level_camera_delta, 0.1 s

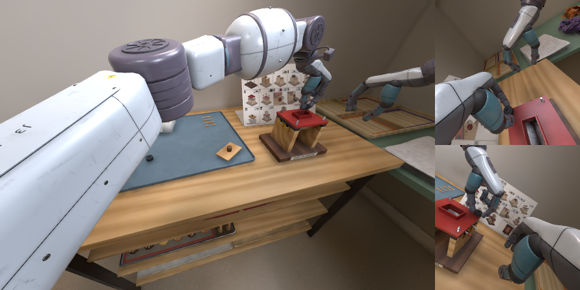R 530 239 501, -6 99 10, -22 -11 97, 45, tips 22 25 153, 29 90 155, 6 91 154. L 363 236 561, 0 100 0, -91 0 -41, 10, tips 22 -37 153, 23 -80 154, 8 -56 79. Camera 405, 0 62 78, 100 0 0

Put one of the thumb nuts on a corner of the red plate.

R500500500500500500499t500499500 L500500500500500500490t500499500i501501499m500500502
